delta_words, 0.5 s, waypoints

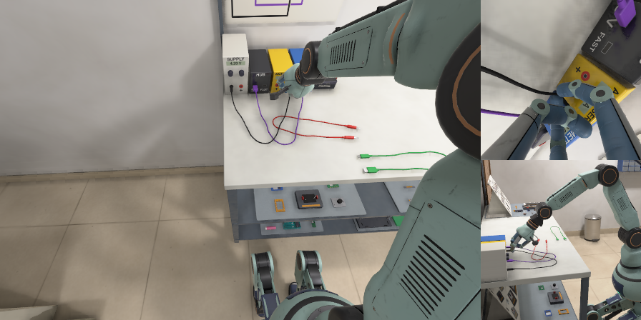R 167 414 562, -4 76 64, -4 -64 76, 14, tips 0 28 102, 9 -3 140, -8 -3 140. Base. Camera 451, 0 84 55, 100 0 0

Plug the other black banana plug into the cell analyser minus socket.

R right 1 down 1 near 3 tipaway 0 open 12i508506500m490508504 B500500500
